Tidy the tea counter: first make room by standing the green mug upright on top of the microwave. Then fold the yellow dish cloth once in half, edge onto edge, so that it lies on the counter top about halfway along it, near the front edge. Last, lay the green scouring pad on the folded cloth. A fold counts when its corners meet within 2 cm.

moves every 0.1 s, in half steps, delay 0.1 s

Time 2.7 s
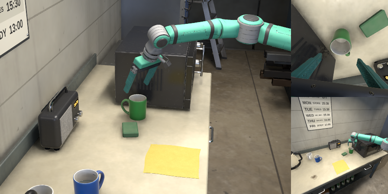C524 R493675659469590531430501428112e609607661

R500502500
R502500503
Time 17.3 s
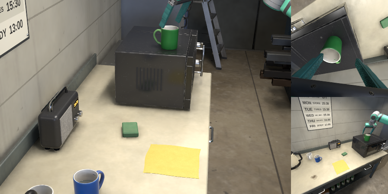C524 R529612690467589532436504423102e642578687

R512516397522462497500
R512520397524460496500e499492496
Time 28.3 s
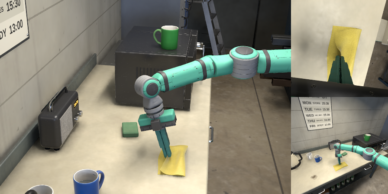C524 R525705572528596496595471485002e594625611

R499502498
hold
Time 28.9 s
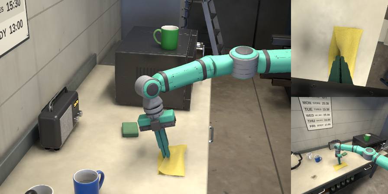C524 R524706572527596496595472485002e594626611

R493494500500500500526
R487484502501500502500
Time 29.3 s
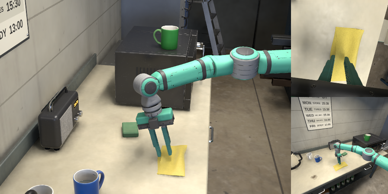C524 R521703572525597496595474485030e594624608

R480454509501514504512
R473448521501530509500
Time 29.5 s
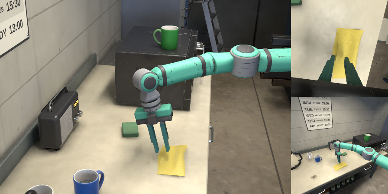C524 R519699573524597496595476482041e594623607

R462448540502546513519
R456462557500554514500e505468564
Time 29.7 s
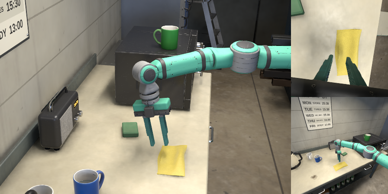C524 R516693576519598493593479469055e594620610

R452482565500556514520
R453496573501556516500
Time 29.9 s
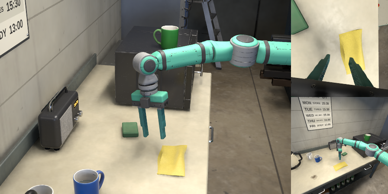C524 R511690582513599490585484450074e594616617

R455504575503554515520
R456506577502554513500
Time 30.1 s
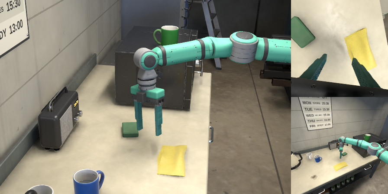C524 R506690591504599489573490433094e595615624

R456508574500556514519e511494551
R456506577501556516500
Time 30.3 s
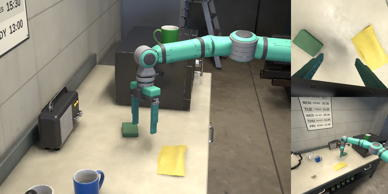C524 R501691599498599490558493419115e596615629

R456504577503554515500
R456506577503554515500
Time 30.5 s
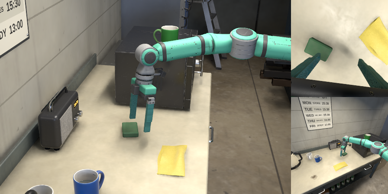C524 R496691607490599492540497408120e597614634

R459506574501552516500
R467504562501536512500
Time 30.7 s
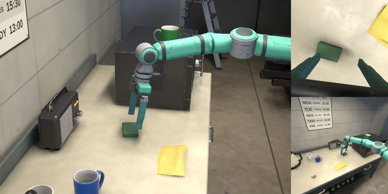C524 R491692616483599496520499402120e598615637

R478502542501516504500
R488502521
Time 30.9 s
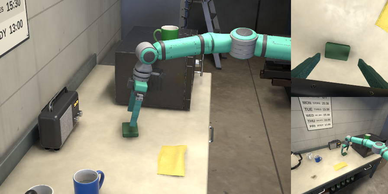C524 R488692622480598498509500400120e598616639

hold
hold
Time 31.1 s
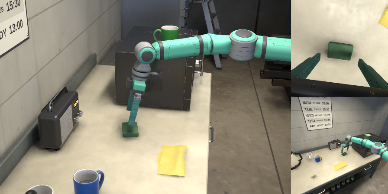C524 R487693623480598498508500400120e598617637

hold
R500518500
R501540502500500500494e501514502
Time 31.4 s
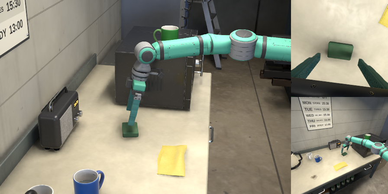C524 R487693623480598498509500400120e598617637

R503556501
R501560502500500500494
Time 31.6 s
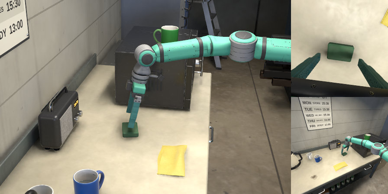C524 R487697624480598498508500400117e598619637

R502552499
R500532500
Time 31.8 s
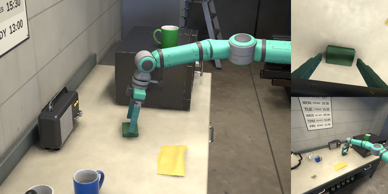C524 R488703624480598498508500400111e598622636

R500516500
hold
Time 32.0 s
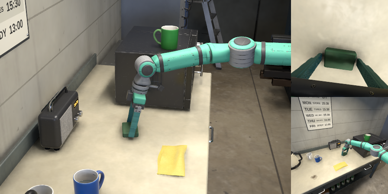C524 R488707624480598498508500400111e598624636

hold
hold
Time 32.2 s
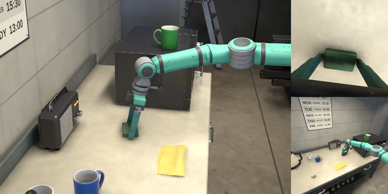C524 R488708624480598498508500400111e598625636

R500500500500500500472
hold
hold
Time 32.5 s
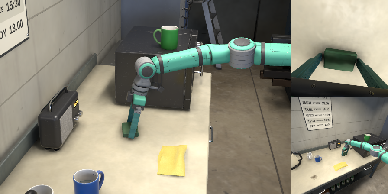C524 R488708624480598498508500400100e598625636

hold
R502488499
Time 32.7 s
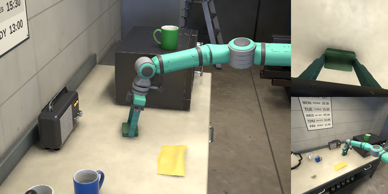C524 R488708624480598498508500400084e598625636

R504468495
R513446484500502500500
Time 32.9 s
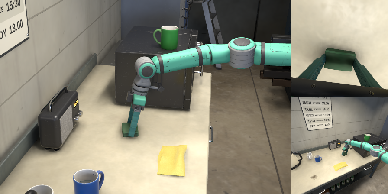C524 R488707623480598498509500400084e598624636

R526432467500504500500e514440541
R543442446500506500500e518436544
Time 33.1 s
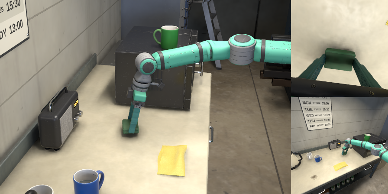C524 R489702622480598498508500400084e598621640

R555468435500510500500
R562488428500514500500
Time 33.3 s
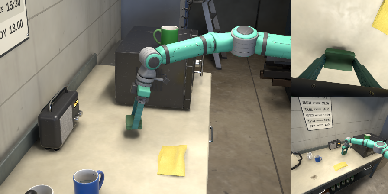C524 R493695616479598499506500400084e601613644

R564496424499514498500
R565500421499512498500e506470505
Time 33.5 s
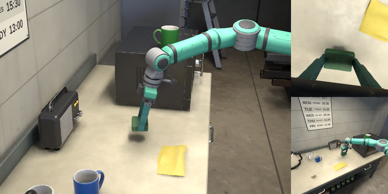C524 R500693608478598501500501400084e602609648

R565502421499512498500e503468498
R565500419499512498500e500472490
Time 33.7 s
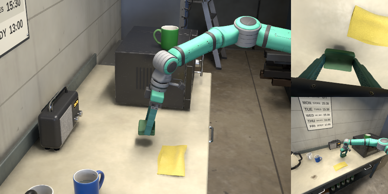C524 R507693600479598502495501400084e603605649

R565500419499512498500e499476484
R565508419499510498500e495482479
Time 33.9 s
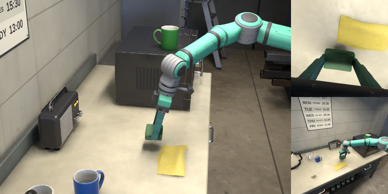C524 R514693591479598502491500400084e603602648

R562522424499508498500e491494477
R549538437e490508478
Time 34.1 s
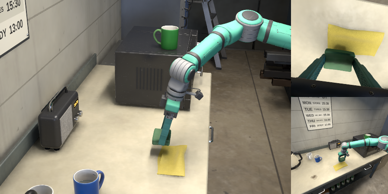C524 R521694582479598503487500401084e603600646

R532554458e490522482
R520552476
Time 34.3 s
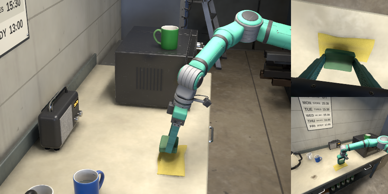C524 R527698575479598503485500401084e602600643

R512540492
R504524495500500500500
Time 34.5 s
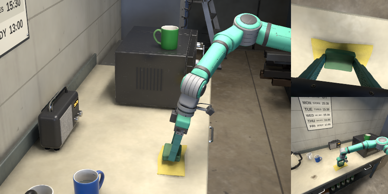C524 R529704573480598503484500401084e601603642

R501510494
hold
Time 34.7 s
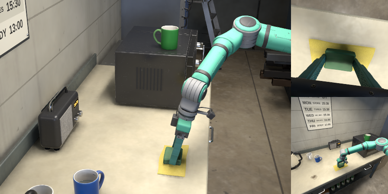C524 R530707572480598503484500401084e600605642

hold
hold
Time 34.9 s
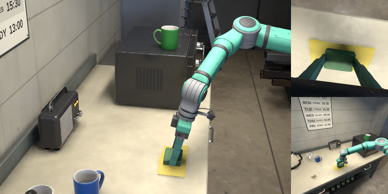C524 R530707572480598504484500401084e600605641

hold
hold
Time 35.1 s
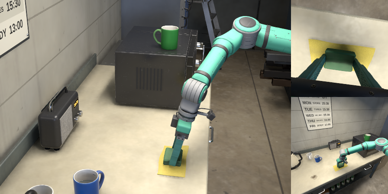C524 R530707571480598503484500401084e600605641

hold
R502498503
